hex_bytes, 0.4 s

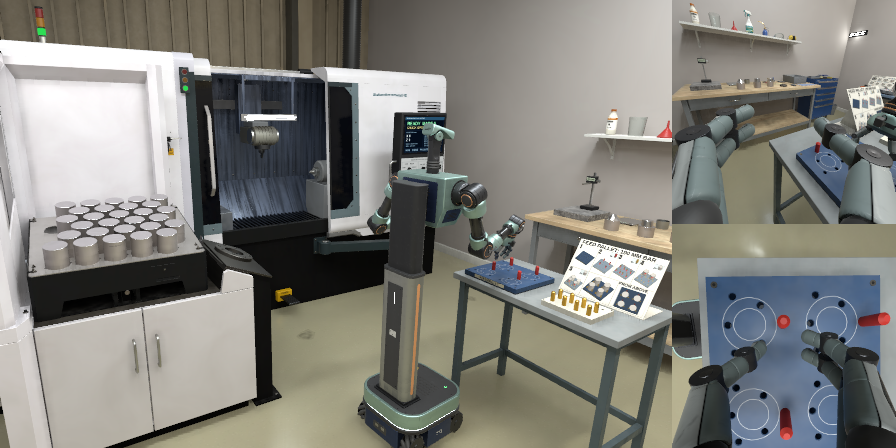R 946 802 2435, -15 93 34, 84 -6 53, 38, tips 0 -28 145, 12 27 146, -12 27 146. L 769 598 2706, 100 -1 1, 1 1 -100, 66, tips 0 42 145, 12 -41 147, -12 -41 147. Base. Camera 926, 0 25 97, 100 -2 0

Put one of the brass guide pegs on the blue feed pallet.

2AF7D45C770980DA75B2980080080080080080080080080080380D80980080080078B800800800800800800800800800800800800
